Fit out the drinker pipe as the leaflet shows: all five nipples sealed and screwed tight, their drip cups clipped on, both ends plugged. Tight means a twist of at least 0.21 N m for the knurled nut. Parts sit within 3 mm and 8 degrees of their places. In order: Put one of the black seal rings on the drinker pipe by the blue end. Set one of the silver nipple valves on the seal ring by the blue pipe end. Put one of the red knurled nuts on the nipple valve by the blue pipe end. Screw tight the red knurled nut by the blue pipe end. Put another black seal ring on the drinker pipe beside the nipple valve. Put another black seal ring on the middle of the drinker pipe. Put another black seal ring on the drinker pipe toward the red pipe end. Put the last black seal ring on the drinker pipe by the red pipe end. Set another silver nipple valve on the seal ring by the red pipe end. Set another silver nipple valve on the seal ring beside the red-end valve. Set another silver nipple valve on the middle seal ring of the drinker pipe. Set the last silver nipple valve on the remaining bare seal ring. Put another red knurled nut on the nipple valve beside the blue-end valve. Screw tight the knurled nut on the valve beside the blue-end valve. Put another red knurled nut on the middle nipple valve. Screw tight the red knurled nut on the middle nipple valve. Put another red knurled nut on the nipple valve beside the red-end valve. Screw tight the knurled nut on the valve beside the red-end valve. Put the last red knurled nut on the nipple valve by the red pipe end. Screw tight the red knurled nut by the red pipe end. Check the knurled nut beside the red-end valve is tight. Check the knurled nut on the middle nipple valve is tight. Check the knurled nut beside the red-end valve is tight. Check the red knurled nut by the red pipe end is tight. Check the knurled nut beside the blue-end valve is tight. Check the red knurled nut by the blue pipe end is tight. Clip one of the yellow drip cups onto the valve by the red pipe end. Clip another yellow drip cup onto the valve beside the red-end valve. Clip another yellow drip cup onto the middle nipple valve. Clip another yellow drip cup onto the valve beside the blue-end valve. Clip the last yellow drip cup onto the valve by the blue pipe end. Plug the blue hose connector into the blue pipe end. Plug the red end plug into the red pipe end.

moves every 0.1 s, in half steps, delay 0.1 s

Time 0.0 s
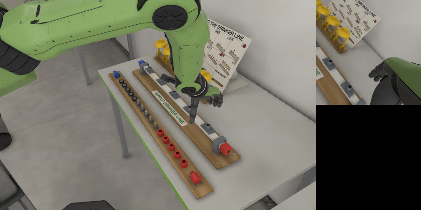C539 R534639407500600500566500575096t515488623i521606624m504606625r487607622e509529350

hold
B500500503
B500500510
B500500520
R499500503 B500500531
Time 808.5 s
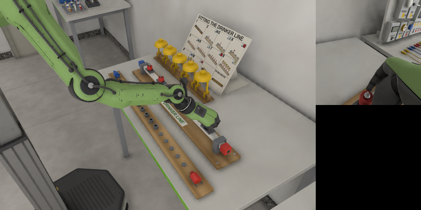C539 R543672425518592534588500452020t515523624i515570625m506544569r490542561e448600394

R504498507473484513500m500499504r500499504
R501500504473480513500m500500503
R501500504474478512500m500500502r500500501
R501500504476474510500r500500501
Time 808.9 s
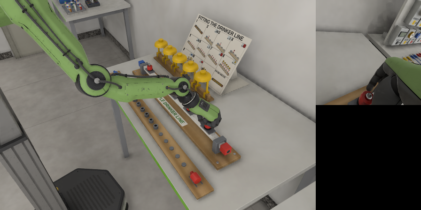C539 R543672426507598518593500463020t515523624i515571625m506544573r490540565e452599399

R501500504475472508500
R501498504476472505500
R501500504478472505500
R499500504480470502500
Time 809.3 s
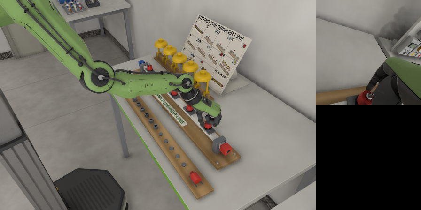C539 R543672426500600502598500482020t515523624i515571625m507544574r490540566e455598402

R499500504482470501500
R497500505481470500500
R499500504481468500500
R497502505481468500500
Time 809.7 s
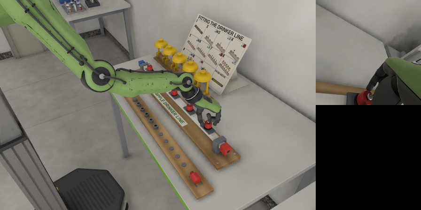C539 R543672426500599488600500504020t515523624i515571625m507544574r490540566e455598403

R497502503482468497500
R497500503482468497500
R499500503482468495500
R499500504484470495500
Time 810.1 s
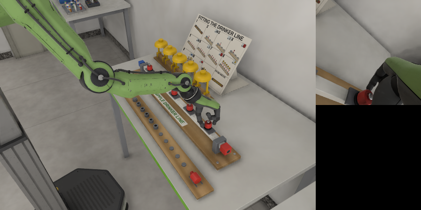C539 R543672426506597475596501527020t515523624i515571625m507544574r490540566e454598403

R497502503483470493500
R497502503483468493500
R494502502482468491500
R494500502484470490500
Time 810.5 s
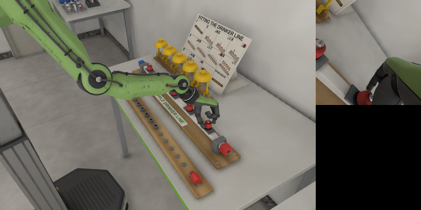C539 R543672426517593466588501547020t515523624i515571625m507544574r490540566e452599402

R494500502484470490500
R496502501484470488500
R494502502486470488500
R494502502488472487500
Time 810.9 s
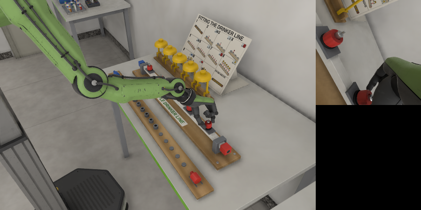C539 R543672426532587462576501565020t515523624i515571625m507544574r490540566e449600400

R496502501488474487500
R496502499491482490500
R497502499496490495500
hold
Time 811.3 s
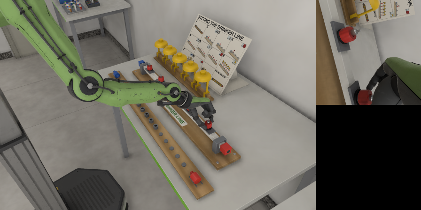C539 R542672426545581461565501576020t515523624i515571625m507544574r490540566e446601397

R500500500500500500500
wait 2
Rt500506500i500496500
hold
Rt500505500i500496500
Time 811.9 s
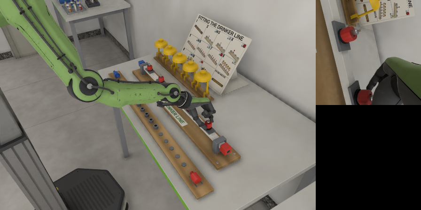C539 R543672426545581462564501577018t515524625i515570625m507544574r490540566e446602397

Rt500505500i500496500
Rt500500499i500501500
Rt501506498i501495499m500500499r500500499
Rt501512497i501489497m500500497r500500497
Rt502516496i502485496
R501498502503504501500m500500497r500500497
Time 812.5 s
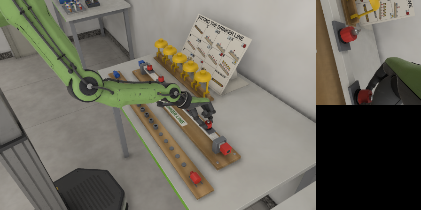C539 R543672426545581462564501577011t515529624i515566625m507544573r490540565e446602397

R501498502506512506500i502485496m500500497r500500497
R503498501509520510500m500500497r500500497
R503498501510524512500m500500497r500500497
R504498501512526513500t502516496i502486496m500500497r500501497
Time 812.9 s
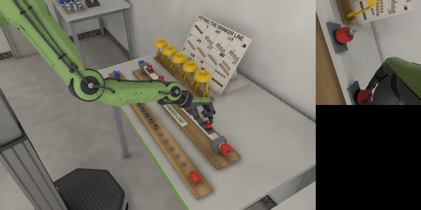C539 R543672426539584462570500572010t515529624i515565625m507544569r490540561e447601398

R504496501514528510500
R504496499514528510500m500500497r500501498
R504498499514528510500
R504498499513528509500
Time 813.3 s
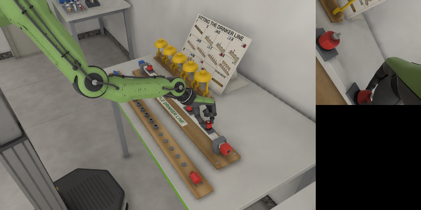C539 R543672426525590464582500557010t514529624i515565625m507544566r490542558e450600400

R502498499515528508500t502516495m500501498r500501499
R504498499514528506500
R504498499514528506500
R504498499514528506500
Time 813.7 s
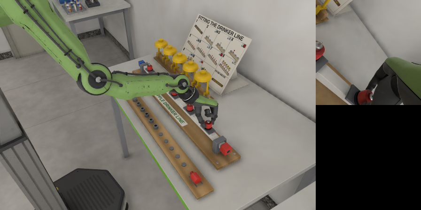C539 R543672426513594470592501540011t514529624i515565625m507545563r490543556e452599402

R504498499516528504500
R503498497516528504500
R503498497516528504500
R503498497515528502500
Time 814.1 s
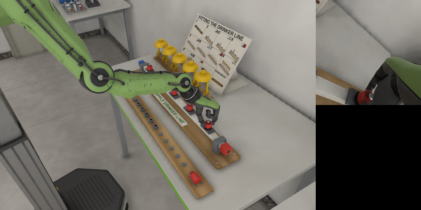C539 R543672426504598479598500521011t514529624i515565625m507545563r490543556e454598403

R501498497515528502500
R501498497517528501500
R502498499516528499500
R502498499516526499500
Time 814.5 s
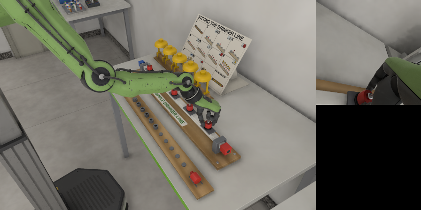C539 R543672426499599489600501501011t514529624i515565625m507545563r490543556e455598403

R501498497518526499500t504516495i502487496
R501498497518526497500
R501500497520526496500
R501498497520526496500
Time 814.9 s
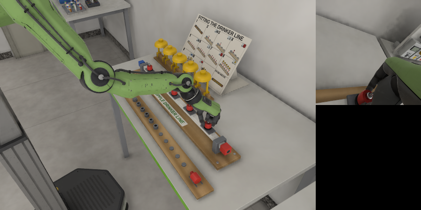C539 R543672426500600502598500482011t514528624i515564625m507545563r490543556e455598402

R499498498521524494500
R499500498520522492500
R499500498522522491500
R499500498524520490500
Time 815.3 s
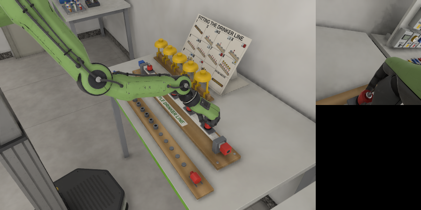C539 R543672426505599516594500465011t514528624i515564625m507545563r490543556e453598400

R499500498526518488500
R499500498524514489500
R499500498522510489500
R499500498516506491500
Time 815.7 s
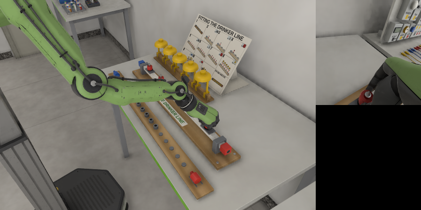C539 R543672426515594531589501454011t514528624i515564625m507545563r490543556e450599396

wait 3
Rt502509498i501494498
Rt501500500i500499500
Rt500498500i500501500
Rt500498500i500503500
Rt500497500i500504500
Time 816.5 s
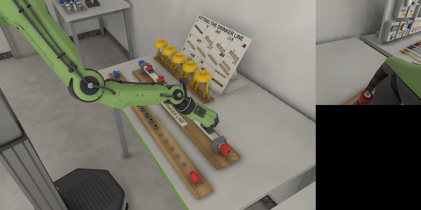C539 R543672425520591537587501451014t514526625i515565625m507545563r490543556e448600394

hold
hold
Rt501498500i500501500m500499505r500499504
R500500500494498502500t501499500i500501500m500498507r500498506
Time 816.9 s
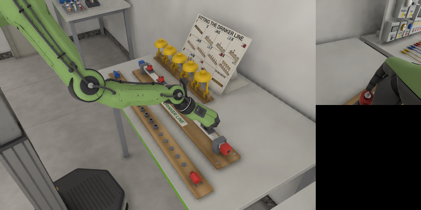C539 R543672426520591537587500451019t514523625i515569625m507545563r490543556e448600394

R501500502483494507500i500501500m499499508r500498507
R502498506476488511500t501500500m499500506r500499505
R502498508473484513500m500501503r500500503
R504500505473480513500m500500502r500500502
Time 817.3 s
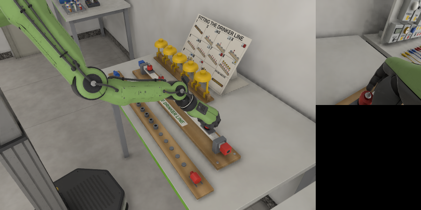C539 R543672426513595527590500457019t515523624i515571625m506543572r490540564e450599396

R503500503473478513500m500500502
R501498504476476510500
R501500504477472507500
R501500504478470505500
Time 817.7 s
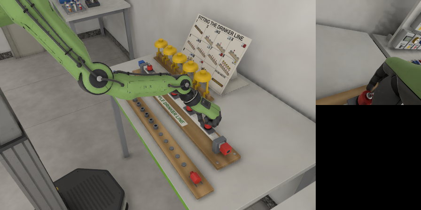C539 R543672426502599510596500472019t515523624i515571625m506543574r490540566e454598401

R501500504478470505500
R499498504480470504500
R499498504480470502500
R497500505482470501500
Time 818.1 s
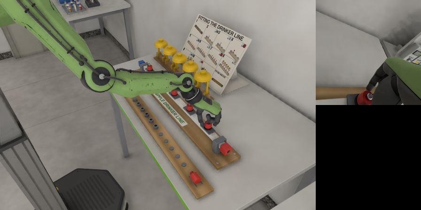C539 R543672426499600495600500493019t515523624i515571625m506543574r490540566e455598403

R497500505481468500500
R497502503482468497500
R499502503482468497500
R499502503482470497500
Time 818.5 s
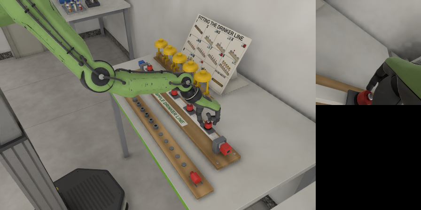C539 R543672426503598481599500515019t515523624i515571625m506543574r490540566e455598403

R499500504482470495500
R497500503484468495500
R495500504483468493500
R494502502483468493500
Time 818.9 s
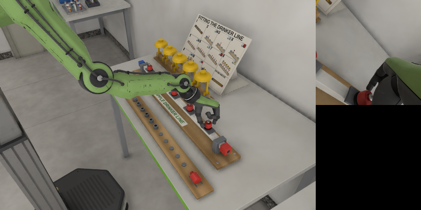C539 R543672426511595471593500537019t515523624i515571625m506543574r490540566e453599403

R494502502483468493500
R496500501484470490500
R496500501484470490500
R496502501484470488500
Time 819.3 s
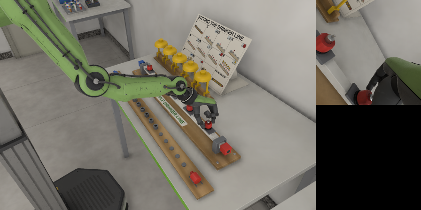C539 R543672426524590464582501557019t515523624i515571625m506543574r490540566e450600401

R496502501485468486500
R494502502488470487500
R494502502488474487500
R496502501491482490500
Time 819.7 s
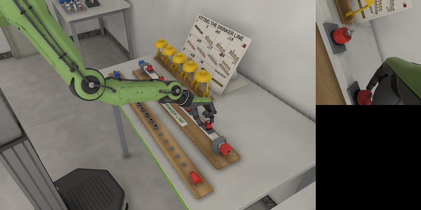C539 R543672426540583462569500573019t515523624i515571625m506543574r490540566e447601398

hold
hold
hold
Rt500505500i500496500
hold
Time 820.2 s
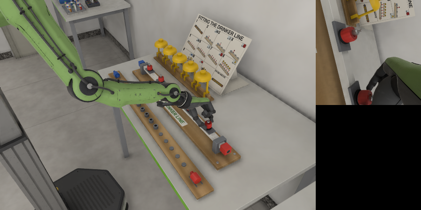C539 R543672426545581462564501577019t515523624i515571625m506543574r490540566e446602397

Rt500505500i500496500
Rt500505500i500496500
R500498500503504501500t500503499i500497499
R503498501506512506500t501509498i501491498m500500498r500500498
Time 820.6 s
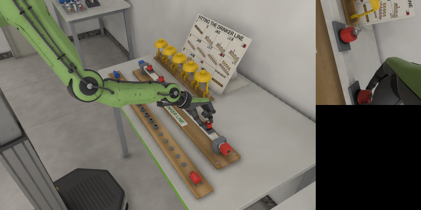C539 R542672426545581462564501576013t515527625i515567626m506543574r490540566e446602397

R504498501509518510500t501514496i502486496m500500497r500500497
R504498501512524511500t501515496i502485496m500500497r500500497
R503498501512526513500t502517495i502485496m500500497r500500497
R504498501512528513500m500500497r500500497
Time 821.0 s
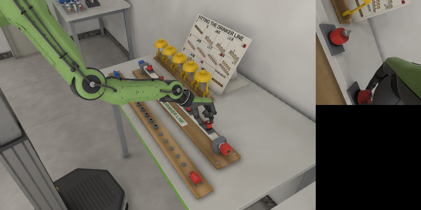C539 R543672426534586462574500567011t514528624i516566625m506543571r490540563e448601399

R504498501514528510500m500500497r500500497
R504498499515528508500m500500497r500500497
R504498499515528508500
R504498499513528509500m500500497r500501498
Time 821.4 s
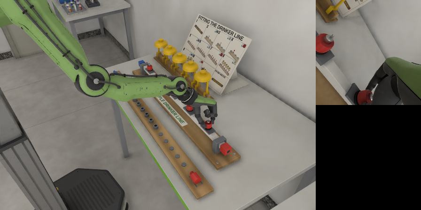C539 R543672426520592466586500551011t514528624i515566625m506543567r490540559e451600401

R504498501513528509500
R504498501514528506500
R502498499516528505500m500501498r500501499
R504498499516528504500
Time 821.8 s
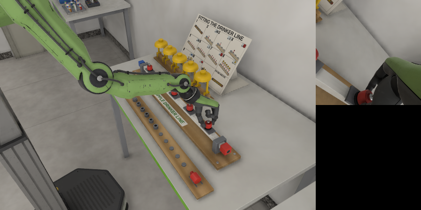C539 R543672426509596473594501533012t514528624i515565625m506543564r490541557e453599403

R504498499516528504500
R504498499516528504500m500501499r499501499
R504498499516528504500
R502498499515528502500
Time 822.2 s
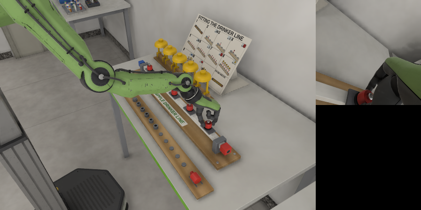C539 R543672426502598483599501513012t514528624i515565625m506545563r490543556e455598403

R502498499517528501500
R502498499516528499500
R502498499516526499500
R502498499518526497500t505517495
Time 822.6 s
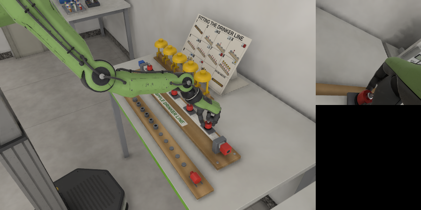C539 R543672426499600494600501494012t514528624i515565625m506545562r489543556e455598403

R502498499518526497500
R502498499520526496500
R502498499519526494500
R500498500521524494500
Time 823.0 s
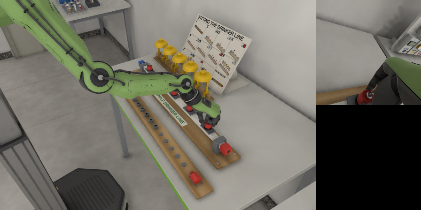C539 R543672425501600507597501475013t515528624i515565625m506545562r489543556e454598402

R499498498522522491500
R499498498522522491500
R499498498524520490500
R499498498526516488500
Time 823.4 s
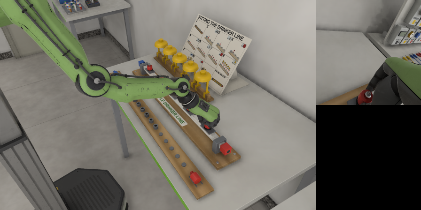C539 R543672425509597521592501460012t515528624i515565625m506545562r489543556e452599399

R499500498525512486500
R499500498522510489500
R500498500516506491500
hold
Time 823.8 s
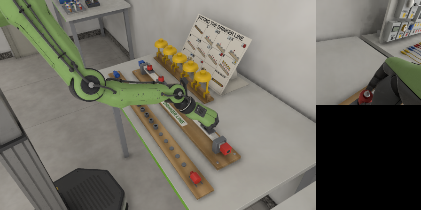C539 R543672425519592535588500452012t515528624i515565625m506545562r489543556e449600395

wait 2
Rt502509498i501494498
Rt500499500i500499500
Rt500498500i500501500
Rt501498500i500503500
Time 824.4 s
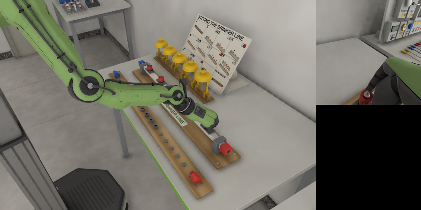C539 R543672425520591537588500452015t514526625i515565625m506545562r489543556e448600394

Rt501497500i500504500
hold
hold
Ri500501500m500499505r500498504
R500502500495498504500i500501500m500499506r501497506
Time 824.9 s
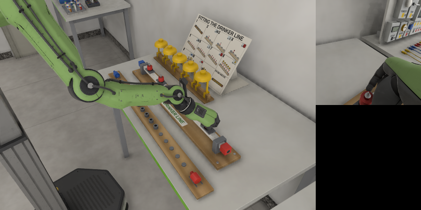C539 R543672426520591537588500452020t515523625i515569625m506545562r489543556e448600394

R501500502484494509500m500500506r501497507
R502498506476490511500m500500506r500499506
R502498508473484513500m500499505
R502500506473480513500t500501500m500499504r500501502
